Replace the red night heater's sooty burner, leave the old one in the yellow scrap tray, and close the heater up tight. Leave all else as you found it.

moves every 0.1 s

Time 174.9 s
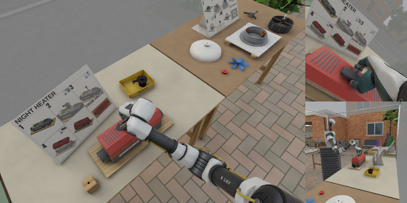C554 R471690363500600501433499574025t515526625i523566625m505566625r490543556l478542551e547680307

R500485499t500496500i500505500m499505500
R500469499t500483499i500518500m500517499r500500503l500498504
R500456500t500483500i500516501m501516500r500499504l500499503
R500453500t500488500r500498507l501498506
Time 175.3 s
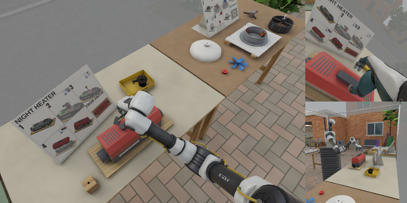C554 R470678363500600501433499574057t514511624i523583626m505582625r490542559l478540554e544677310

R500461499i500503500l500500503
R501473498r500501503l500500503
R501486498r500500502l500500502
Rr500500502
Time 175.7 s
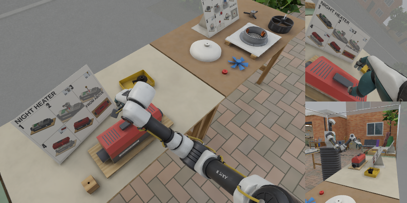C554 R470668363500600501432499574060t514509624i523584625m506584625r490541564l478540558e539672313

Rr500499502
Rl500500501
hold
Rl501499501
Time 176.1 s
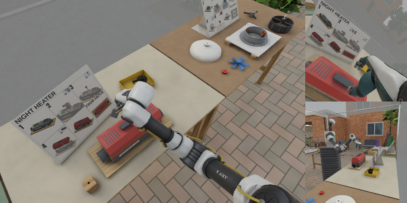C554 R470669363500600501433499574060t514509624i523584625m506584625r490541566l478540559e539672313

hold
hold
hold
hold
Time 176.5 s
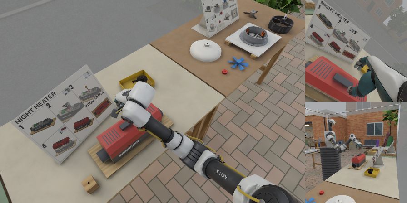C554 R470669363500600501433499574060t514509624i523584625m506584625r490541566l479539559e539672313

done
